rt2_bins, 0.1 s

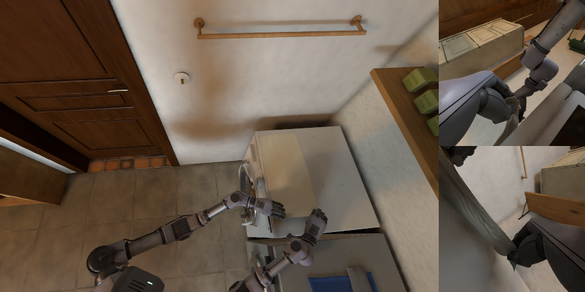R 901 -267 881, 80 4 -59, 53 40 75, 0, tips 11 44 124, 21 50 125, 5 55 128, -11 50 122, -29 50 110. L 757 -161 883, 55 -76 -35, -2 41 -91, 0, tips 14 -48 120, 21 -58 126, 5 -57 126, -11 -53 122, -29 -53 109. Base. Camera 435 3 1896, 30 28 -91, 75 -66 4

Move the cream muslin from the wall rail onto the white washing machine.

0 128 128 128 128 128 128 223 128 126 128 128 131 128 128 129 127 128 130 128 128 130 128 128 128 128 128 128 128 225 128 130 128 128 128 128 128 128 128 128 128 128 128 127 128 128 128 128
